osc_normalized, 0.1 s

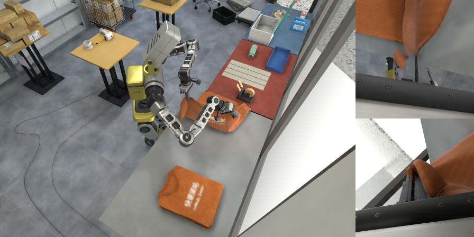R 567 -280 278, 81 -14 -58, -46 46 -76, 3. L 273 -97 274, 13 -17 -98, -52 -85 7, 2. Base. Camera 86 -1112 1391, 7 60 -80, 99 -10 1

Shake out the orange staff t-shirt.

[0.000, 0.000, 0.000, 0.000, 0.000, 0.000, 0.91, 0.000, 0.000, 0.000, 0.000, 0.000, 0.000, 1.00, 0.000, 0.000, 0.000]
